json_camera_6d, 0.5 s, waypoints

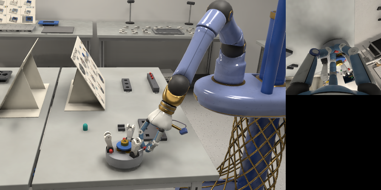R 15 187 1207, -44 88 19, -62 -14 -77, 3, tips 0 -4 144, 11 4 146, -12 5 146. Base. Camera 1526, 4 -92 -39
{"arm": {"position": [0.015, 0.187, 1.207], "rotation": [0.653, 0.456, -0.605, -0.620, -0.139, -0.772], "gripper": 0.003, "thumb": [0.000, -0.004, 0.144], "index": [0.011, 0.004, 0.146], "middle": [-0.012, 0.005, 0.146]}, "base": [0.000, 0.000, 0.000]}

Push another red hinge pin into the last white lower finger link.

{"arm": {"position": [0.007, 0.190, 1.203], "rotation": [0.646, 0.455, -0.613, -0.623, -0.150, -0.768], "gripper": 0.000, "thumb": [0.000, -0.002, 0.143], "index": [-0.002, 0.002, 0.140], "middle": [0.002, 0.002, 0.139]}, "base": [0.000, 0.000, 0.000]}
